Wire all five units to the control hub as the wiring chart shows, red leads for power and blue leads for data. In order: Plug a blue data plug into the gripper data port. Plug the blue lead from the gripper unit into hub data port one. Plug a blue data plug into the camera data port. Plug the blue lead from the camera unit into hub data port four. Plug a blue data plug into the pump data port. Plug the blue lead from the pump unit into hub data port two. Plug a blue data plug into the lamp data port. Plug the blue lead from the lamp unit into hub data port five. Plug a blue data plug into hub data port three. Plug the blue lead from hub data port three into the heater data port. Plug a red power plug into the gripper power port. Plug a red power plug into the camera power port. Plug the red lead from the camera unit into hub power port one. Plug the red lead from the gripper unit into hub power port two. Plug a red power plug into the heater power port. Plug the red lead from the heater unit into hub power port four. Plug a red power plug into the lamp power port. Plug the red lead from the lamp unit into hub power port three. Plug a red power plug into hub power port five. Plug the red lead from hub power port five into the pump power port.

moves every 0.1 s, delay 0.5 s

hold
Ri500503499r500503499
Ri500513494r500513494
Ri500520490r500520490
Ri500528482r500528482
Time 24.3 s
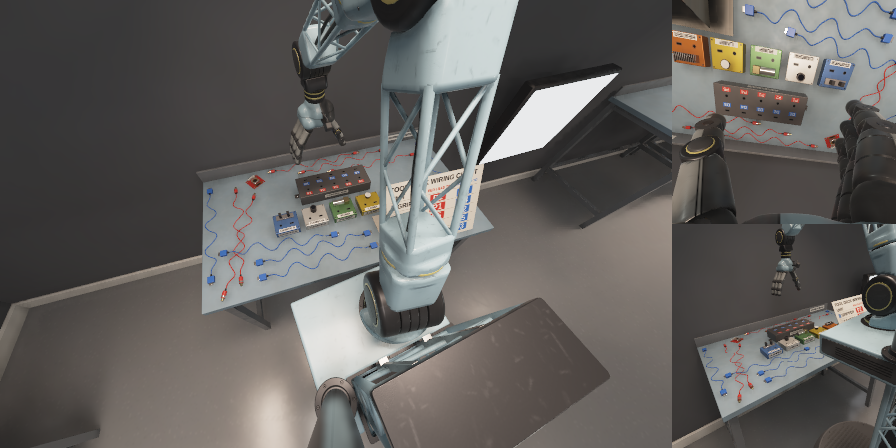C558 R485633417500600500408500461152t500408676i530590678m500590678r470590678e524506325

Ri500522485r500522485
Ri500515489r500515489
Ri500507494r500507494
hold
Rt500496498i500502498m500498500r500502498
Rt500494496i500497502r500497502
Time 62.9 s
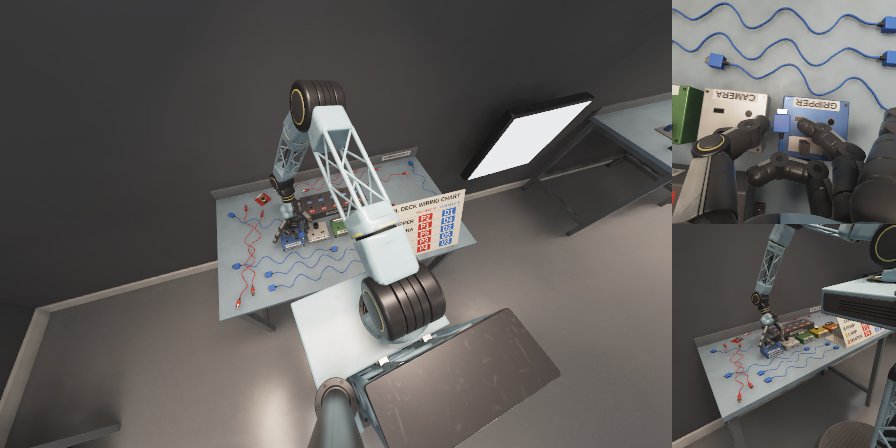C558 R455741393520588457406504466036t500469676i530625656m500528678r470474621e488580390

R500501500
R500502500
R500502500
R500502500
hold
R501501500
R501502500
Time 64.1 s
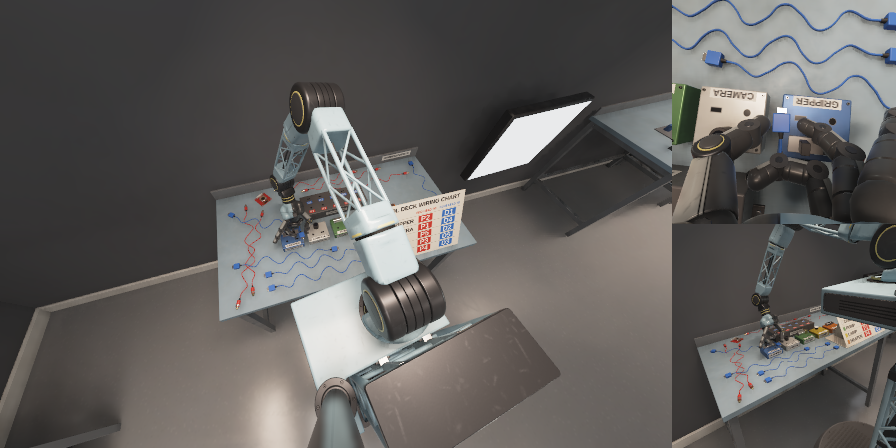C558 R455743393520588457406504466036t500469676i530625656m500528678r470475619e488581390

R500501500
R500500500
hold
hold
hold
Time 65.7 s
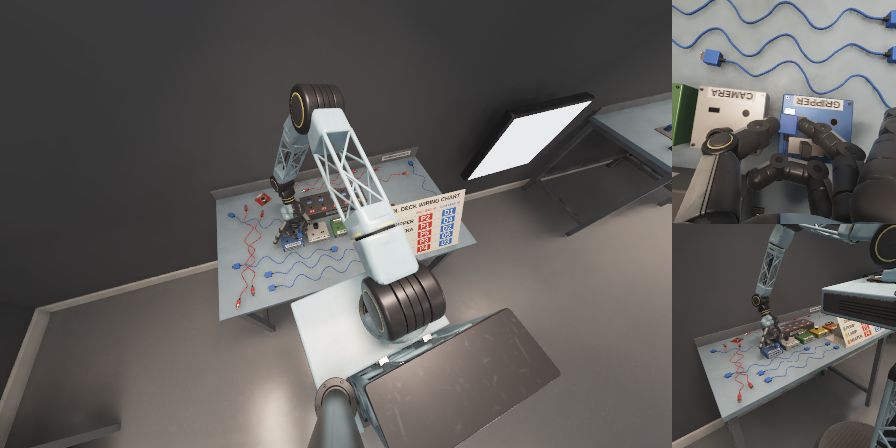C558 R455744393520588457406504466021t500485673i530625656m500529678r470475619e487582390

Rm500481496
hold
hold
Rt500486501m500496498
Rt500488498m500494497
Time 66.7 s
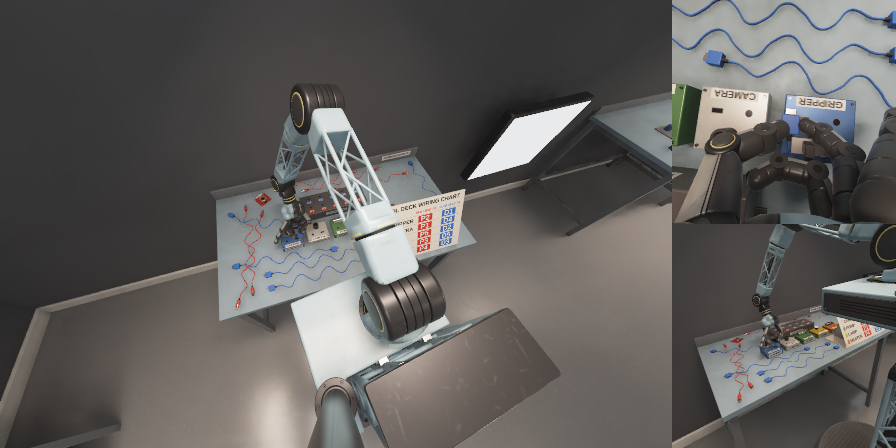C558 R455744393520588457406504466012t500495665i530625656m500530679r470475619e487582391

Rt500495507m500502501
Rt500495505
Rm500502501
Rm500503501
hold
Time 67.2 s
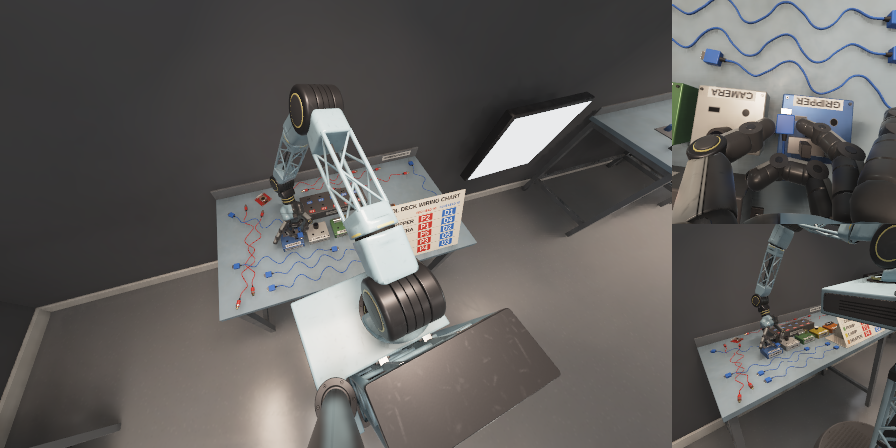C558 R455744393520588457406504465027t500477668i530625656m500527677r470475619e487582390

Rm500504500
R500500500
R500499500
Rm500501500
Rm500498500
Rt500499500m500497500
hold
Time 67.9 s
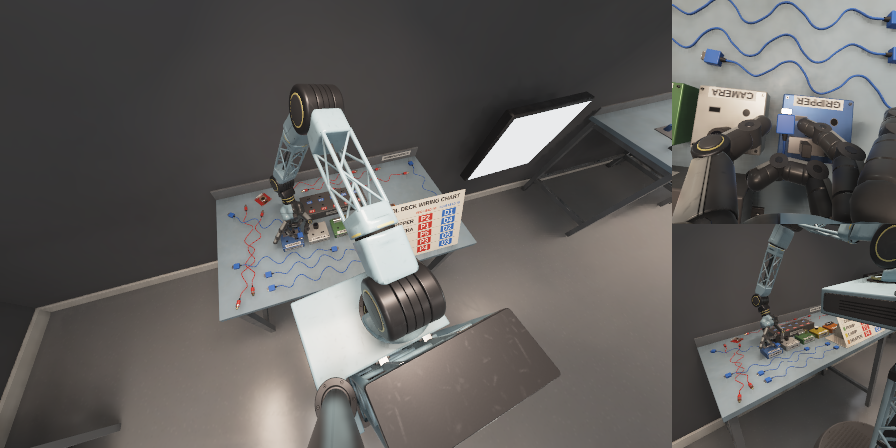C558 R455744393520588457406504465035t500470675i530625656m500529678r470475619e487582390

Rt500510501m500491500
Rt500515501m500491501
Rt500515500m500491501
Rt500513499m500490500
Rt500519496m500488498
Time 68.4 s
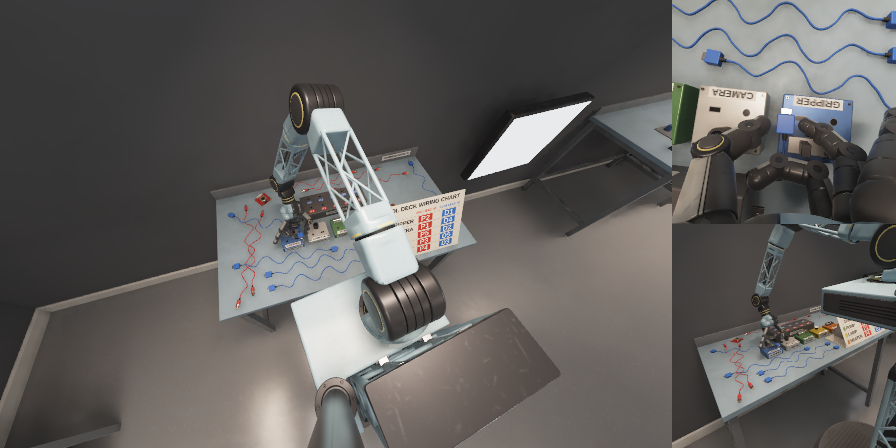C558 R455743393520588457406504465036t500470675i530625656m500530678r470475619e487581390

Rt500520495m500487497
Rt500522493
Rt500525489
Rt500528485
Rt500529483
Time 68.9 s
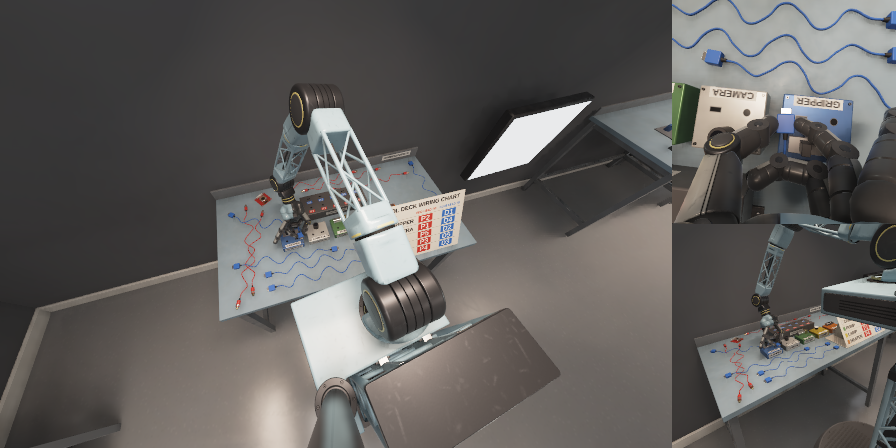C558 R455743393520588457406504465020t500481677i530625656m500524680r470475619e487581390

hold
Rt500493502
Rt500487505
R498503498t500482506
R501503497t500483506
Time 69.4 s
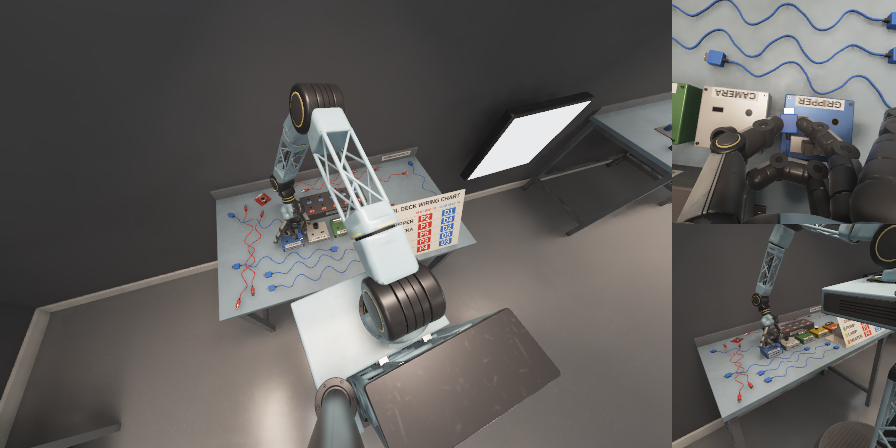C558 R455743393520588457406505465013t500491675i530625657m500527681r470475619e487581390

R502504495t500488504m500492498
R501503493t500499501m500495499
R500501493t500513496
R500500500t500526491
Rt500529488
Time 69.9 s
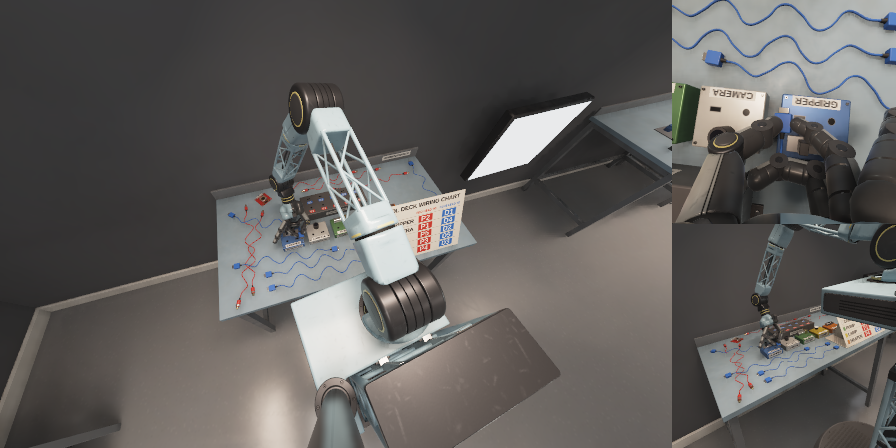C558 R454743393520588457406505465009t500484676i530625656m500516679r470475619e487581390

Rt500529485m500496498
Rt500530483m500493498
Rt500529483
Rt500528483
hold
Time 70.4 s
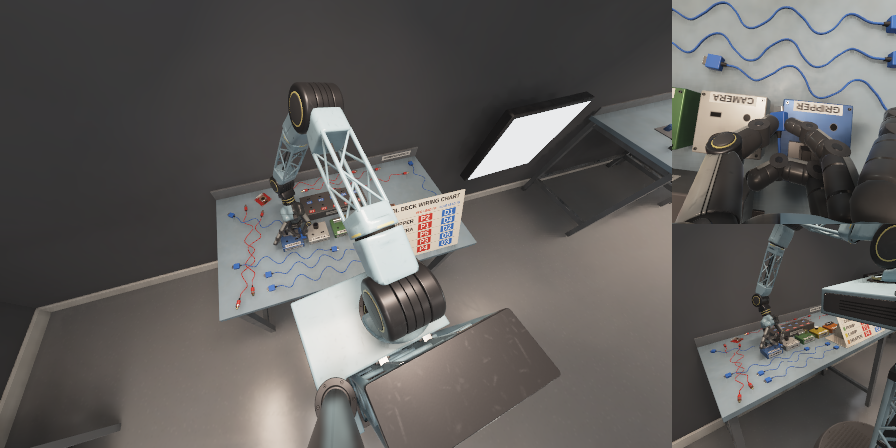C558 R455743391521588457406505465006t500483677i530625657m500512678r470475619e487581390

Rt500525486
Rt500521490
Rt500515496
Rt500510499m500484495
Rt500484502m500507498
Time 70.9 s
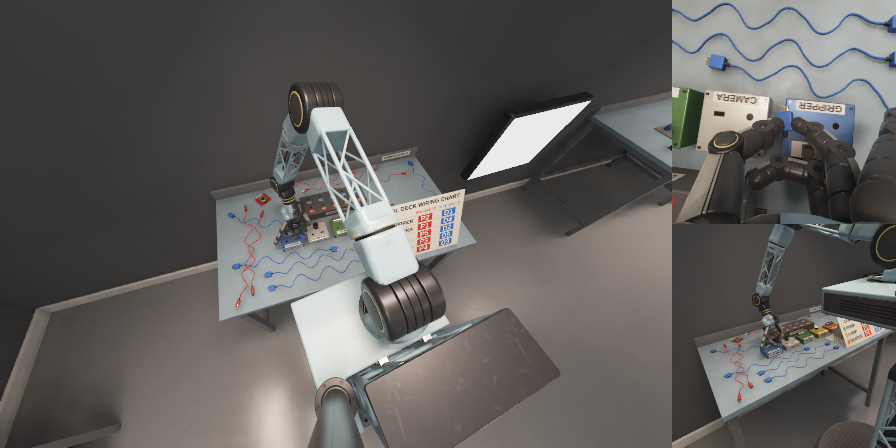C558 R456743392521588457406506465008t500489674i530625656m500520680r470475619e487580390

Rt500490497
Rt500490497m500507498
Rt500490497m500506498
Rt500488498m500501498
Rt500485500m500500497
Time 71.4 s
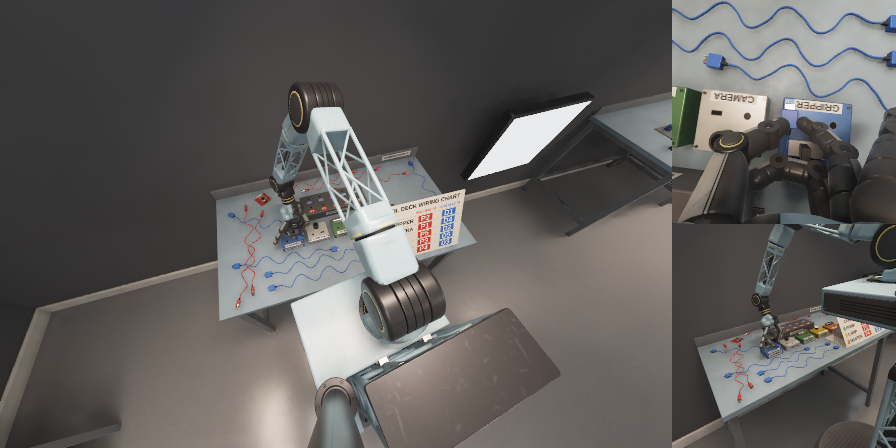C558 R455742392521588457406505465009t500496673i530625657m500528683r470475619e487580390

Rt500478504m500497497
Rt500483506m500497499
hold
Rt500495503m500499501
Rt500498502
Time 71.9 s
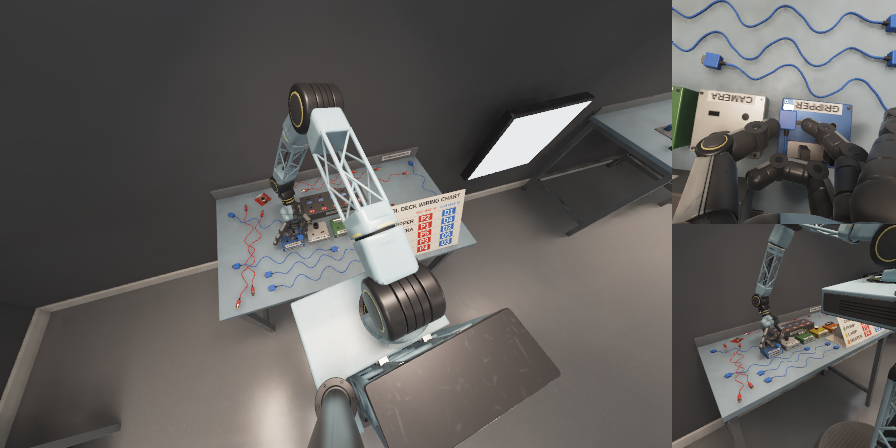C558 R455743391520588457406505465028t500483669i530625657m500534679r470475619e487581390

hold
Rt500499501
R500498500
R500495500499500500500
R500491499498501500500
R501488499498501501500
R501485499497501501500
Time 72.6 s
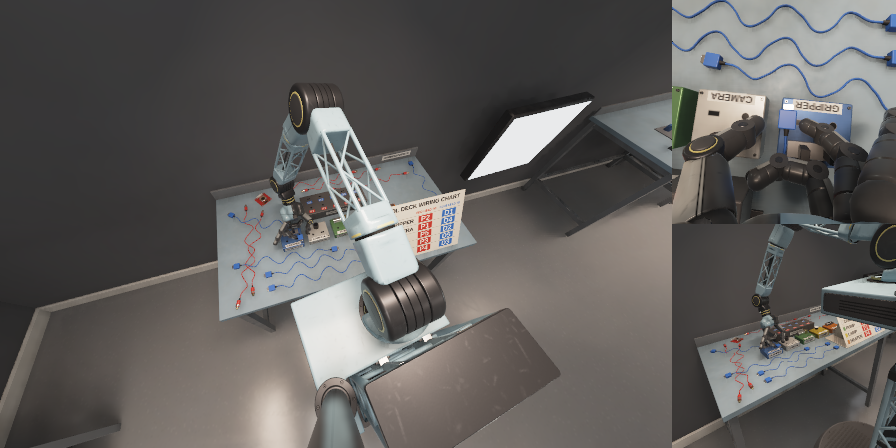C558 R455743391520588457406504465046t500462675i530625657m500531678r470475619e487581390

R500483500497501501500
R500484500497500501500
R500486499497500501500
R501488499497501500500
R500490499497501500500
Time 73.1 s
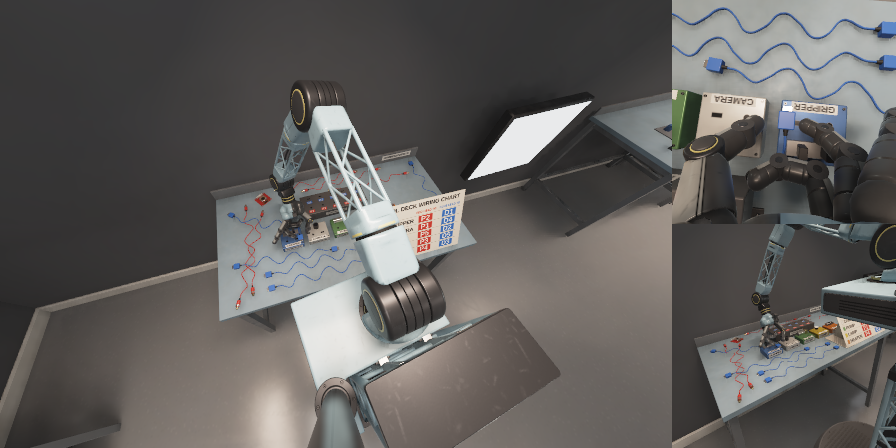C558 R455740391519587455406503466047t500461676i530625657m500531678r470475619e489579390

R500494500
R500498500
hold
hold
Rm500501500r500501506
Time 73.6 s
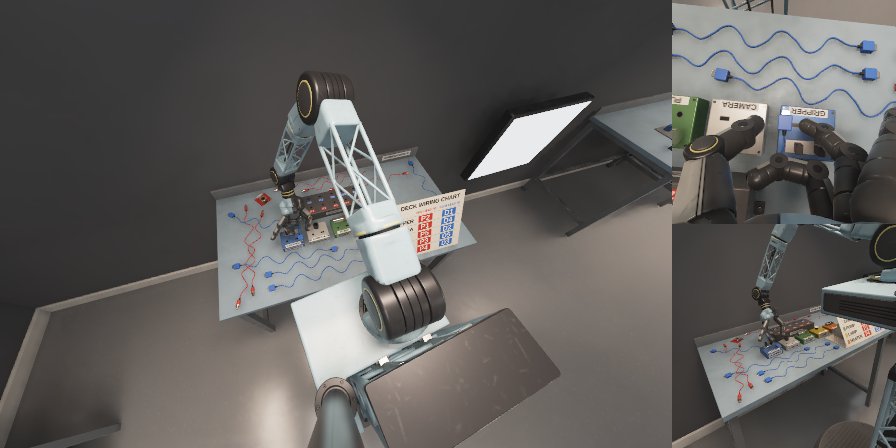C558 R455733391517585451406500467047t500461676i530625657m500531678r470475619e493575390

R500500500499500500500t500504500m500497500r500543555
Rt500505500r500619556
R499500500498500499500t500505500r500647523
R499499500496501499500t500505500
R499499501496501499500t500505500
R500500501496500498500t500502500i500499501m500497500r500514489
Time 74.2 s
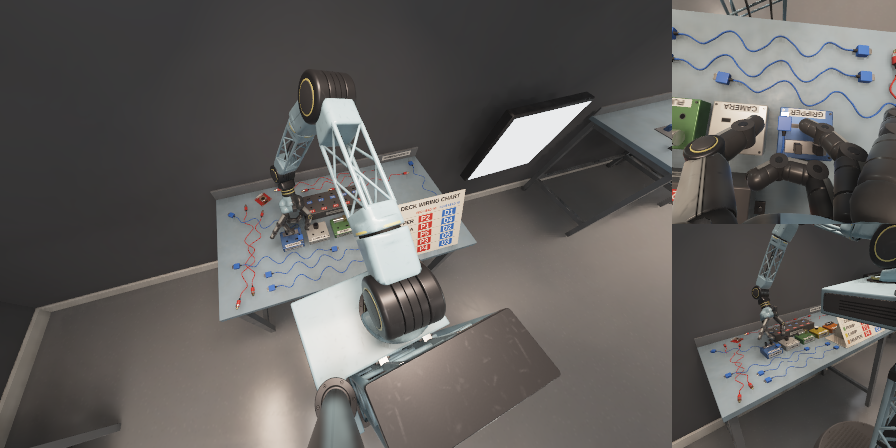C558 R455731390517584449406500467047t500461676i530625657m500531678r470475619e494574390

R500501500495500498500t500509498i500495504m500485496r500501499
R499501500495501498500t500502500i500499500m500500501r500502498
R500500501496501499500t500508498i500498502m500492498r500499500
R500500501496500499500t500498501i500503497m500508502r500502498
R500500500495500498500t500498501
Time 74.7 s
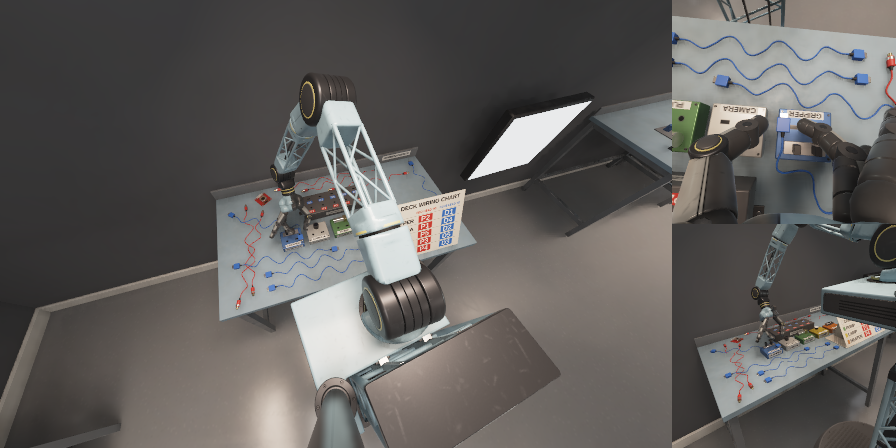C558 R455730390518582446405499468038t500467676i530625657m500528678r470618663e495577392

R499500501495501498500
R499501501495501498500i500504496
R500500501496500499500i500505496
R500500500496500499500
R499500501496500498500i500504496
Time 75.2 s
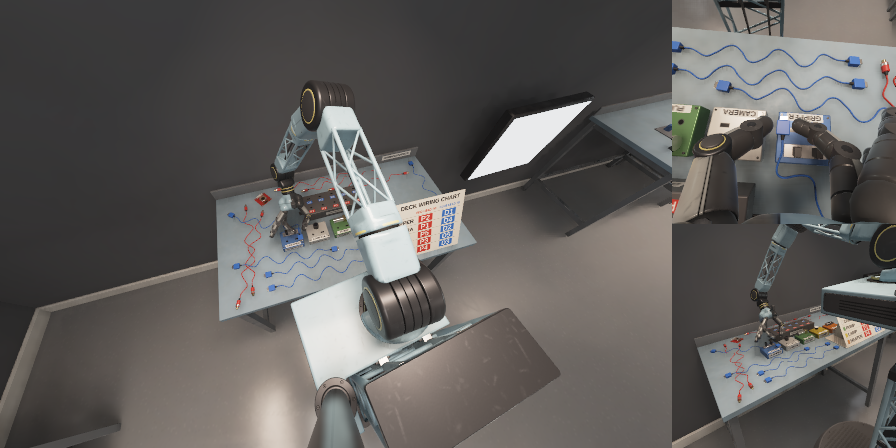C558 R454730391520576439405499468024t500474675i530624658m500521676r470623658e494583393

R500501500495500498500i500501499
R499500500496501499500
R500500500497501499500
R500500500498500499500
hold
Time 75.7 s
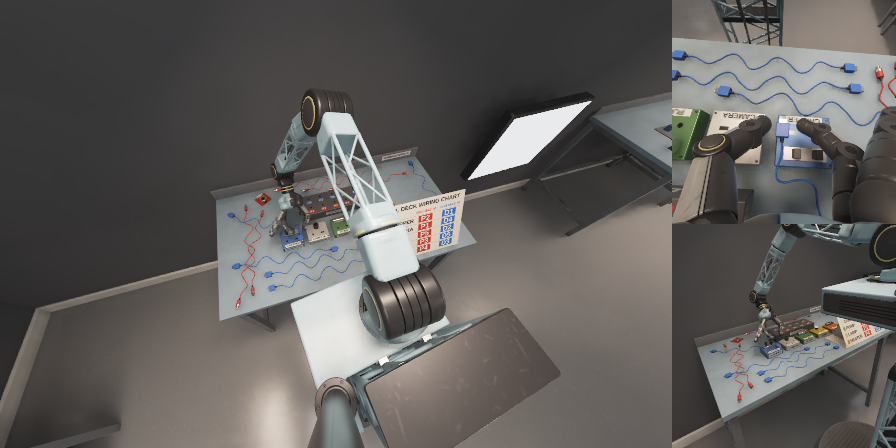C558 R454730391521571432405499469033t500471676i530623658m500527678r470625657e494588395

hold
hold
hold
hold
R500503500
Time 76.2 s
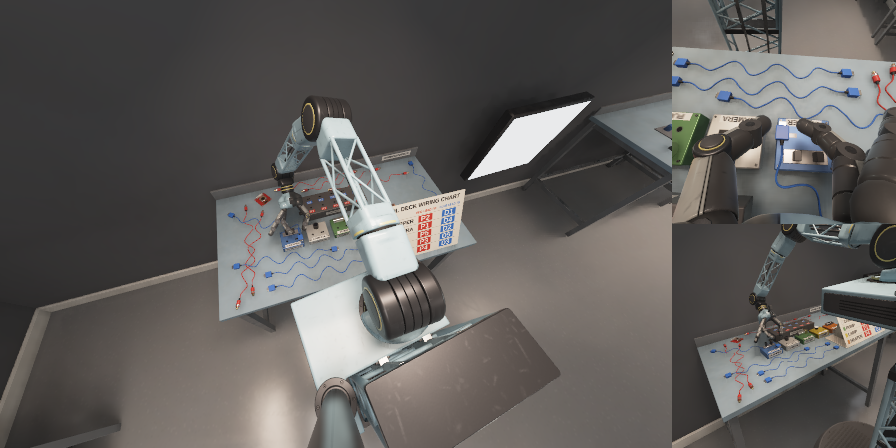C558 R454730391522566428405500470034t500471676i530625657m500527678r470625657e493593396

R501506500499500501500
R501510500
R500513500500500501500
R500515499500500501500
R500515500
R501515501500500502500
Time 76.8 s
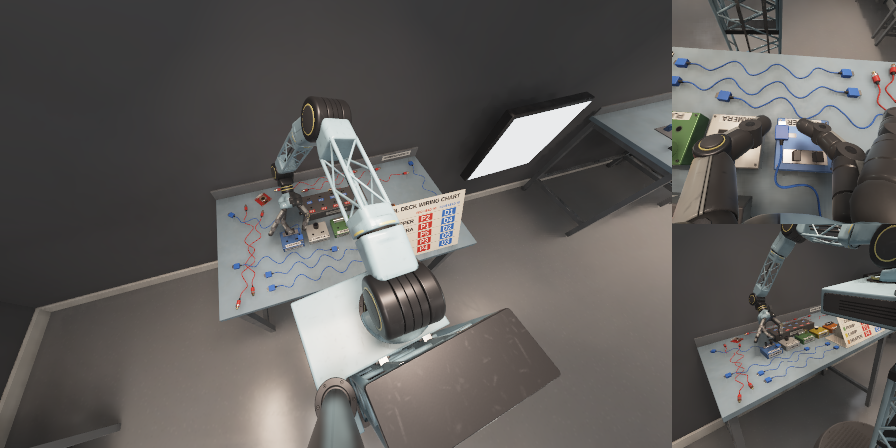C558 R454730391523565428405500470034t500471676i530625657m500527678r470625657e493594396

R501514500
R501511500
R500508500500500501500
R500505500
hold
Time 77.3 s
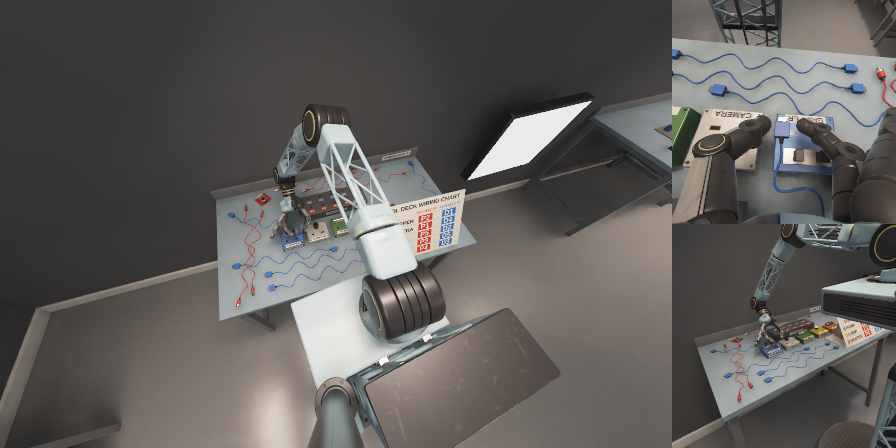C558 R454737391522565427405498470034t500471676i530625657m500527678r470625657e493600398

hold
hold
hold
R501501500
R501502500
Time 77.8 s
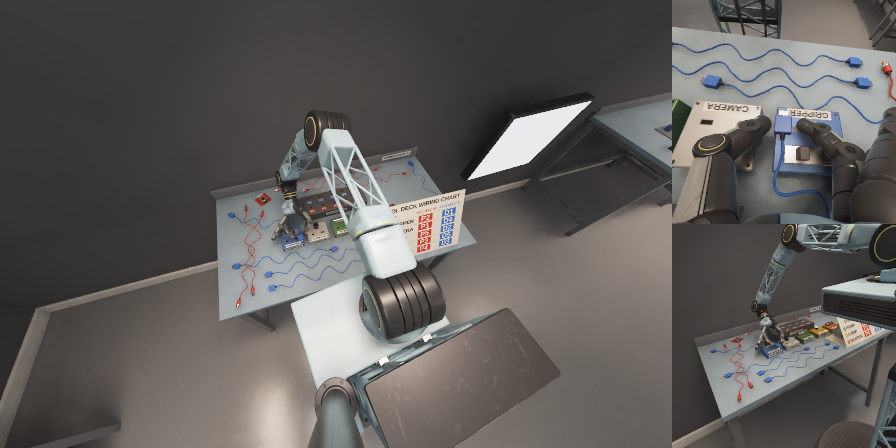C558 R454743391520565427405495470034t500471676i530625657m500527678r470625657e493604399

R501502500
R500502500
R500500500
hold
hold
hold
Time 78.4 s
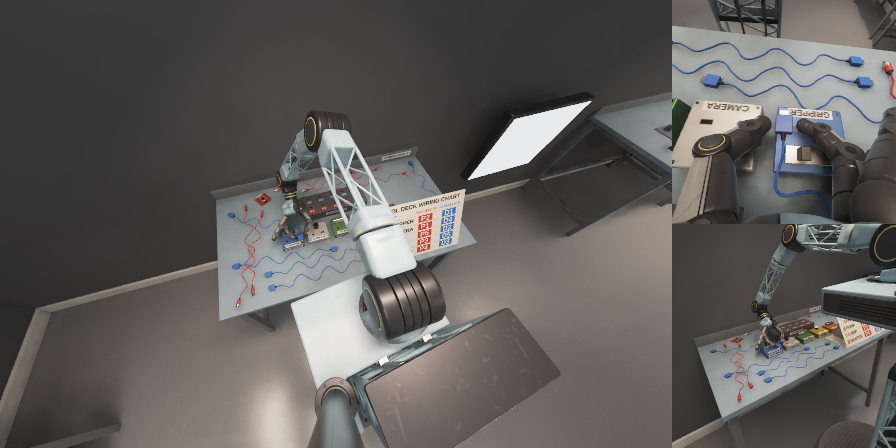C558 R454743391520565427405495470034t500471676i530625657m500527678r470625657e493605399

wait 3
R500499500
Rm500501501
hold
hold
Rt500504500m500496500
Rt500505500m500494499
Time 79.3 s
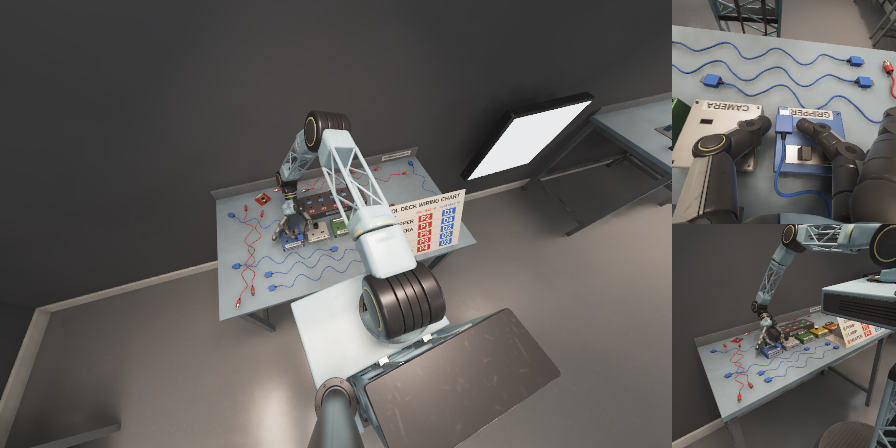C558 R454743391520565427405495470033t500471676i530625657m500527678r470625657e493605399

Rt500505500m500494499
Rt500505500m500494500
Rt500505500m500495500
Rt500505500m500495500
Rt500505500m500494500
Rt500503499m500495498r500499501
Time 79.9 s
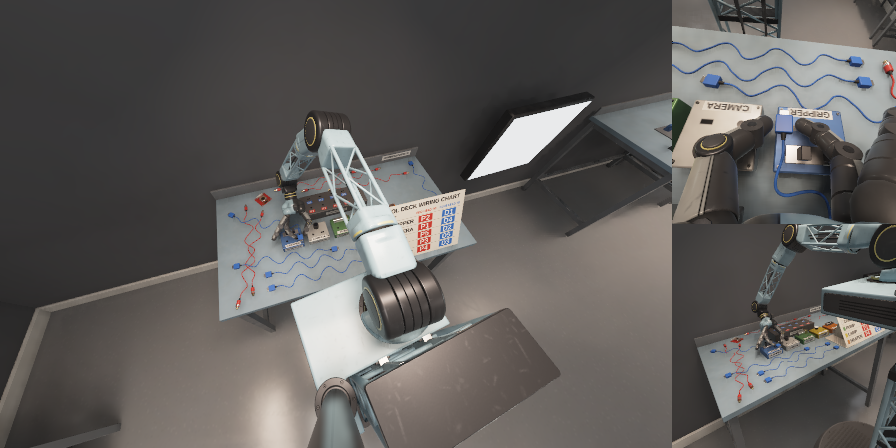C558 R454743391520565427405495470027t500474676i530625657m500524678r470625657e493605399

Rt500506497i500495504m500489495r500493506
Rt500507497i500493506m500488495
Rt500504498i500493506m500495498r500493506
Rt500503499i500492506m500495499r500492506
Rt500503499m500495498
Rt500504499m500494498
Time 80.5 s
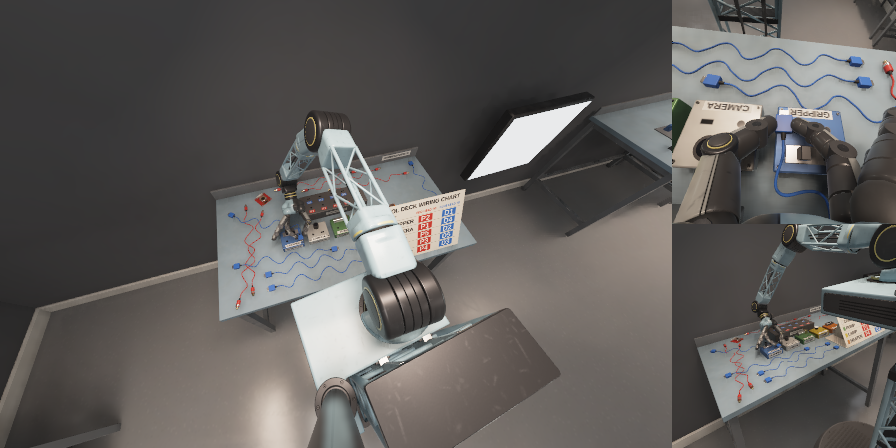C558 R454743391520565427405495470017t500479676i530625657m500519678r470624657e493604399

Ri500495503m500492498r500496502
Rt500503499i500498501m500494498r500499501
Rt500497500i500504497m500502500r500505496
Rt500490501i500511492m500510501r500512491
Rt500488501i500512491m500513501r500512490
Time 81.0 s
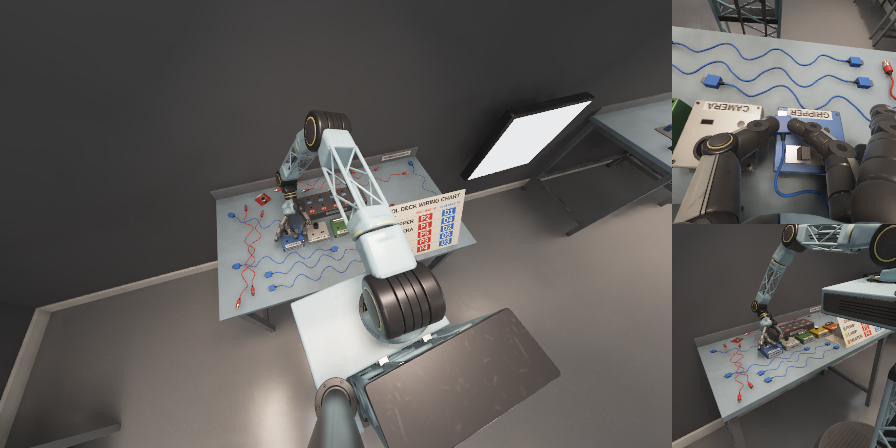C558 R454743391520565427405495470010t500482675i530614665m500515676r470614666e493604399

Rt500488502i500509493m500514502
Rt500493501i500505496m500507501
Rt500497500m500502500
Rt500499500
Rt500501500
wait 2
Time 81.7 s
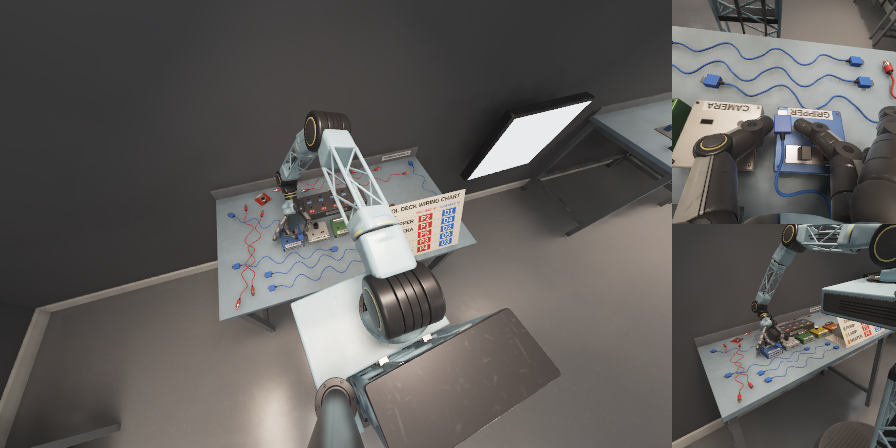C558 R454743391520565427405495470030t500472675i530622659m500525678r470623658e493605399

hold
R500500499501500500500
R500500499502500501500
R500499499504501501500
R501499499505501501500
R501500499506500502500
R500500499506500502500
R500499498506500502500
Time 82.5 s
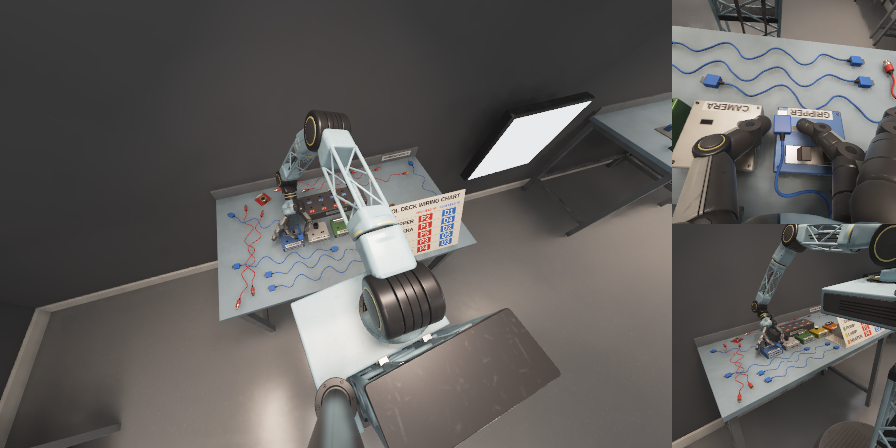C558 R454743391520566427405496470034t500470676i530625657m500527678r470624657e493604399

R500499498506500502500
R500499499505500501500
R500500499503500501500
hold
hold
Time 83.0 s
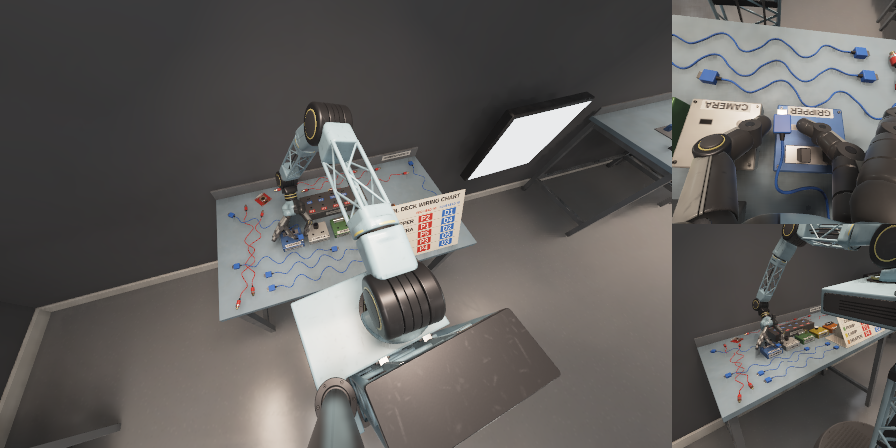C558 R454743390518573434405496470034t500470676i530625657m500527678r470624657e494598398

hold
hold
R501501500
R501502500
hold
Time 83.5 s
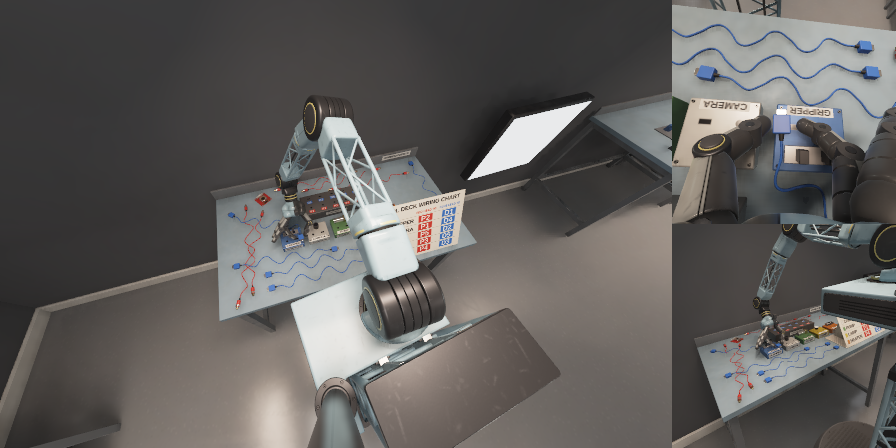C558 R454743390516577438405496470034t500470676i530625657m500527678r470624657e494593397

R500501500
R500502500
R500502500
R500502500
hold
R500501500
R501502500
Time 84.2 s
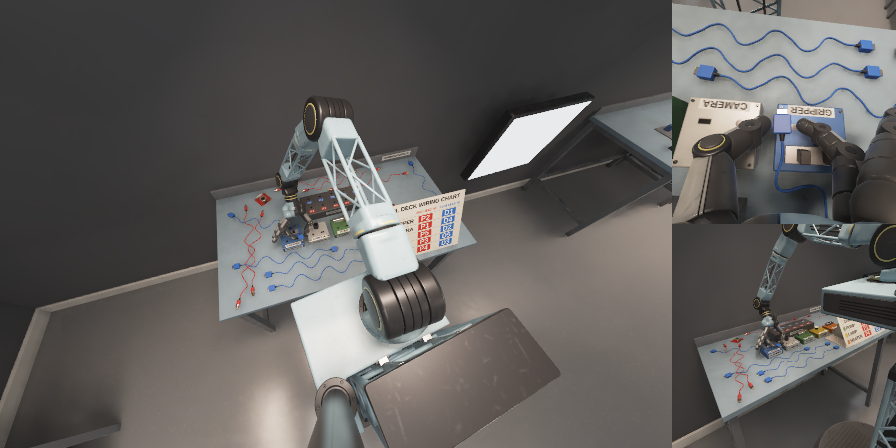C558 R454744390516577438405496470034t500470676i530625657m500527678r470624657e494593397

Rt500499500
R500499500m500500501
hold
hold
hold
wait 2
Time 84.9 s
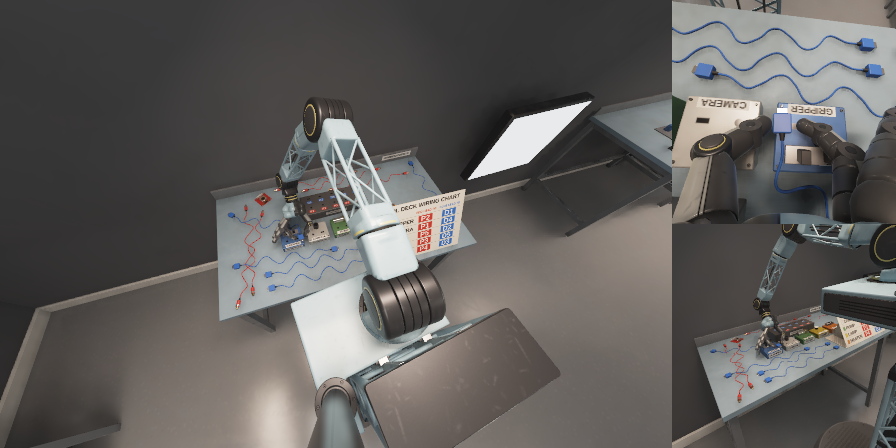C558 R454745390516577438405496470033t500471676i530625657m500527678r470624657e494594397

R501500499
Rm500500499
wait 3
Rt500501500m500499500
Rt500505500m500496500
hold
hold
Rt500505500m500496500
hold
Rt500499500m500496500
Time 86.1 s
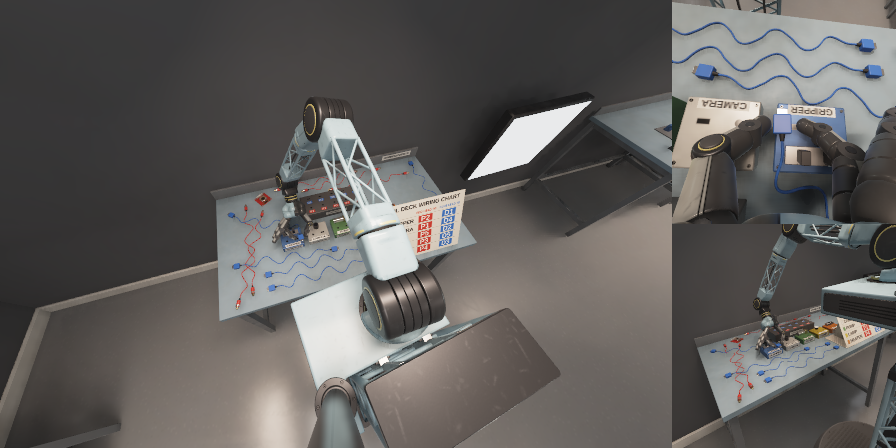C558 R454745390516577439405496470033t500471676i530625657m500527677r470624657e494594397

R500500500t500505498i500498501m500492497r500498502
Rt500511496i500495504m500483494r500496504
Rt500518493i500492506m500476490r500493506
Ri500492506r500492506
R500499500t500520492i500492506m500472488r500492506
R500494500t500524490i500492506m500465483r500492506
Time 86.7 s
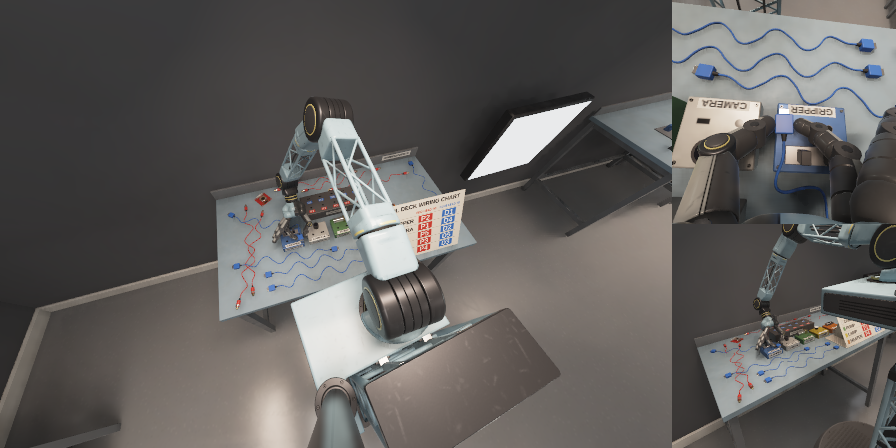C558 R454745390516577438405496470024t500476676i530625657m500523678r470624657e494594397

R500489500t500525489i500492505m500464482r500492505
R500486500503500501500i500492505m500463482r500492505
R500486499505501501500i500492505r500492505
R500487497509501502500i500492505r500492505
R500491496512500503500i500492504r500492505
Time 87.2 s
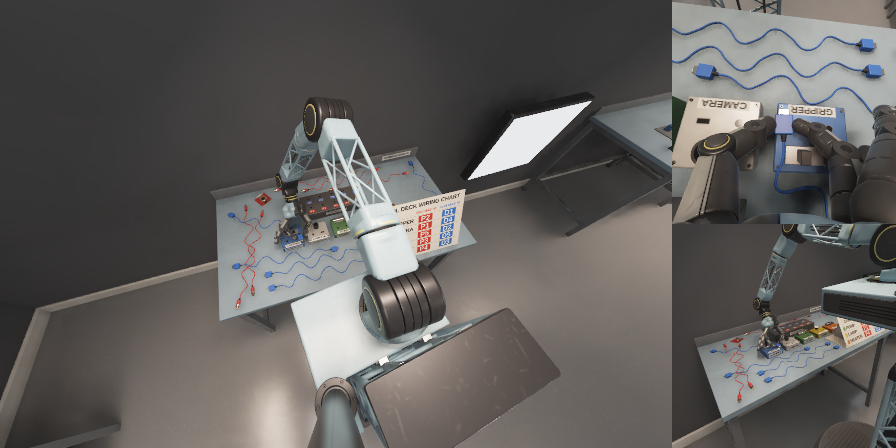C558 R454745390516577438405496470020t500478675i530615664m500521677r470616664e494594397

R500492496514500504500i500492504r500491504
R500493496514500504500
R500493497514500504500
R500494496514500504500
R499493496514501504500
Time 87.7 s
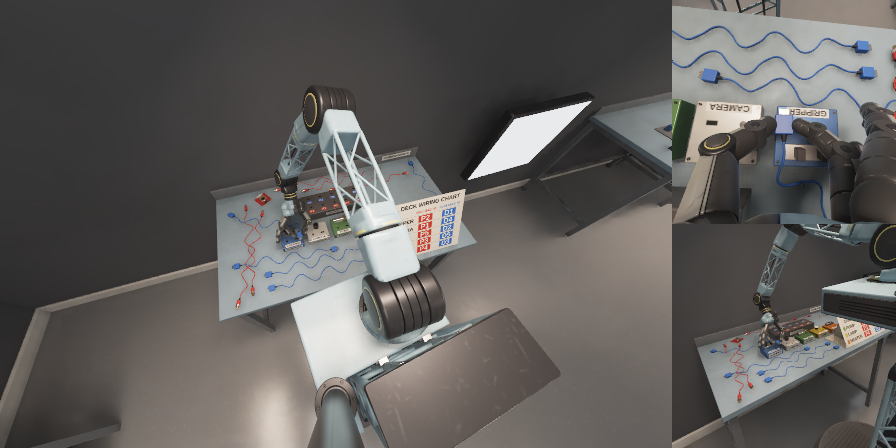C558 R454739390514582444405497470019t500478675i530604672m500521677r470604671e495583394

R500493496514500504500
R500493496514500504500
R500494496514500504500
R500494496515501503500
R500494496515501503500
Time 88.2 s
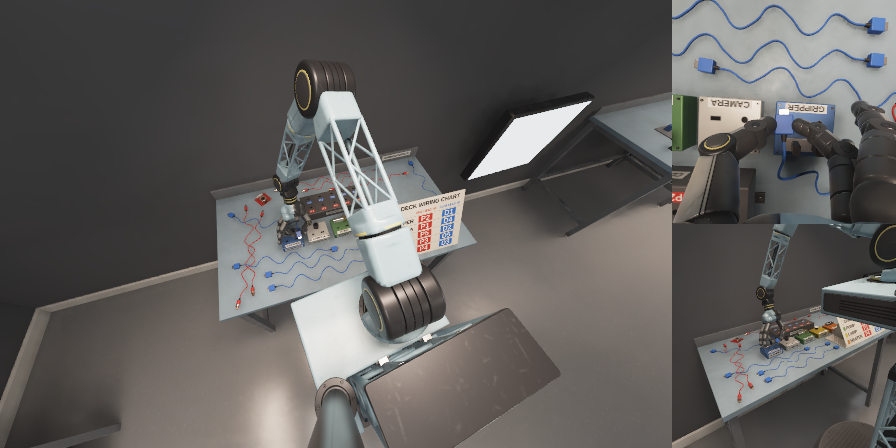C558 R454736388508594467405498470019t500478675i530596676m500521677r470595676e492566386

R499494495514500504500
R500495496513500503500
R500497497513500503500
R499500497514499504500
R499502497514499505500e453508460
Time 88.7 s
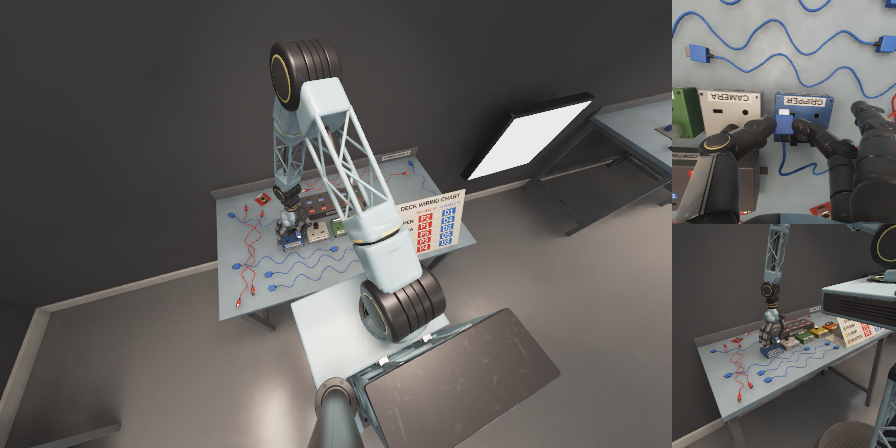C558 R454733387501600492404499471019t500478675i530596676m500521677r470595676e482553372

R500503497515499505500e454514462
R500505497515500504500
R500505498515500504500
R499505498514499505500
R499505498514499505500
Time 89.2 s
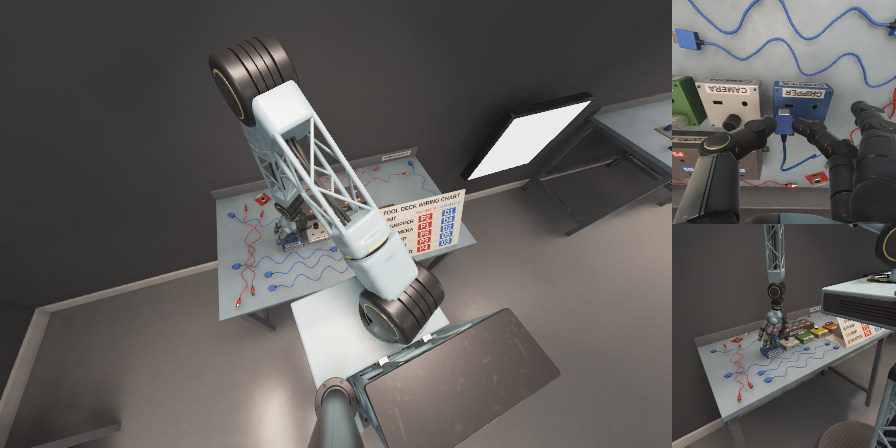C558 R453731386493598516404498470019t500478675i530596676m500521677r470595676e463549354

R500505497515499505500
R500506497515499505500
R500506497515499505500
R500506498515500505500
R500507498514500504500
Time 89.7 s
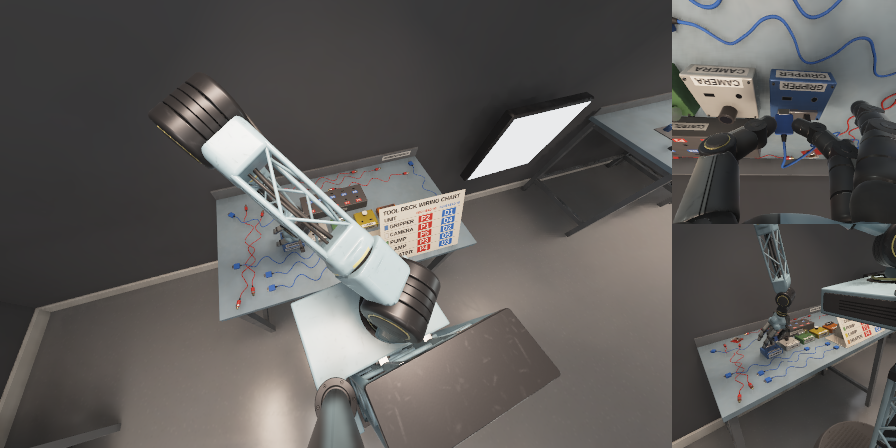C558 R453732385484590540405497469019t500478675i530596676m500521677r470595676e443558338

R499507498512499504500
R500509499508499503500
R501512499
R501509499
R500504500501500500500
